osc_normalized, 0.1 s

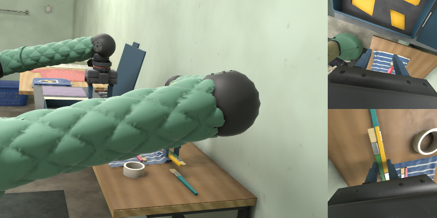R 747 152 53, 0 0 -100, -100 0 0, 26. L 590 469 141, 0 0 -100, 100 0 0, 59. Camera 216 -846 476, 43 87 -24, 90 -41 11

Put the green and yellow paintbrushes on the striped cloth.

[-0.035, 0.087, 0.000, 0.000, 0.000, 0.000, 0.56, 0.000, 0.000, 0.000, 0.000, 0.000, 0.000, -0.08]
